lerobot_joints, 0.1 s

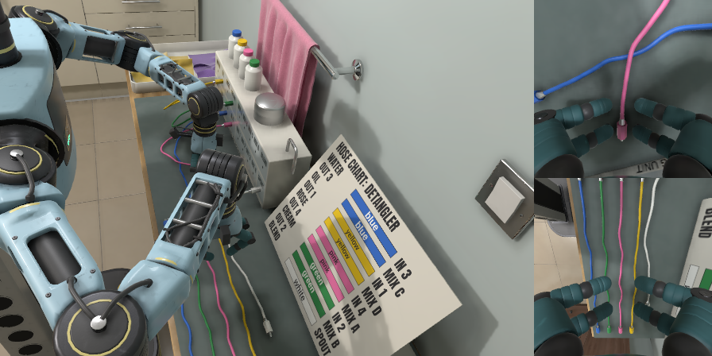R joints 76 76 -78 131 86 -91 55, 362 -262 907, 0 0 -100, 100 0 0, 24, tips 19 -20 109, 19 20 109, -19 20 109, -19 -20 109. L joints 58 34 -76 104 64 -92 -46, 421 97 797, -2 0 -100, 39 92 0, 23, tips 19 20 109, 19 -19 109, -19 -19 109, -19 19 109. Torso joints 656. Base. Camera 224 -723 1590, 31 65 -69, 93 -34 10
{"right_j1.pos": 75.7, "right_j2.pos": 75.7, "right_j3.pos": -78.2, "right_j4.pos": 131.4, "right_j5.pos": 85.8, "right_j6.pos": -90.7, "right_j7.pos": 55.4, "right_grip.pos": 22, "right_thumb_x.pos": 18.6, "right_thumb_y.pos": -20.0, "right_thumb_z.pos": 109.0, "right_index_x.pos": 18.6, "right_index_y.pos": 20.3, "right_index_z.pos": 109.3, "right_middle_x.pos": -18.6, "right_middle_y.pos": 20.3, "right_middle_z.pos": 108.9, "right_ring_x.pos": -18.6, "right_ring_y.pos": -20.3, "right_ring_z.pos": 109.3, "left_j1.pos": 58.3, "left_j2.pos": 33.9, "left_j3.pos": -76.3, "left_j4.pos": 104.4, "left_j5.pos": 64.3, "left_j6.pos": -92.1, "left_j7.pos": -45.9, "left_grip.pos": 21, "left_thumb_x.pos": 18.6, "left_thumb_y.pos": 19.8, "left_thumb_z.pos": 108.8, "left_index_x.pos": 18.6, "left_index_y.pos": -19.5, "left_index_z.pos": 109.0, "left_middle_x.pos": -18.6, "left_middle_y.pos": -19.3, "left_middle_z.pos": 109.0, "left_ring_x.pos": -18.6, "left_ring_y.pos": 19.3, "left_ring_z.pos": 109.0, "t1.pos": 656.0, "forward.pos": 0.0, "left.pos": 0.0, "turn_left.pos": 0.0}

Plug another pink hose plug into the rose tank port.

{"right_j1.pos": 75.7, "right_j2.pos": 75.7, "right_j3.pos": -78.2, "right_j4.pos": 131.4, "right_j5.pos": 85.8, "right_j6.pos": -90.7, "right_j7.pos": 55.4, "right_grip.pos": 22, "right_thumb_x.pos": 18.6, "right_thumb_y.pos": -20.4, "right_thumb_z.pos": 109.0, "right_index_x.pos": 18.6, "right_index_y.pos": 20.8, "right_index_z.pos": 108.8, "right_middle_x.pos": -18.6, "right_middle_y.pos": 20.6, "right_middle_z.pos": 108.8, "right_ring_x.pos": -18.6, "right_ring_y.pos": -20.9, "right_ring_z.pos": 108.6, "left_j1.pos": 58.2, "left_j2.pos": 33.4, "left_j3.pos": -76.6, "left_j4.pos": 103.4, "left_j5.pos": 64.1, "left_j6.pos": -91.7, "left_j7.pos": -46.7, "left_grip.pos": 21, "left_thumb_x.pos": 18.6, "left_thumb_y.pos": 20.2, "left_thumb_z.pos": 108.8, "left_index_x.pos": 18.6, "left_index_y.pos": -19.8, "left_index_z.pos": 108.9, "left_middle_x.pos": -18.6, "left_middle_y.pos": -19.3, "left_middle_z.pos": 108.9, "left_ring_x.pos": -18.6, "left_ring_y.pos": 19.3, "left_ring_z.pos": 108.8, "t1.pos": 656.0, "forward.pos": 0.0, "left.pos": 0.0, "turn_left.pos": 0.0}
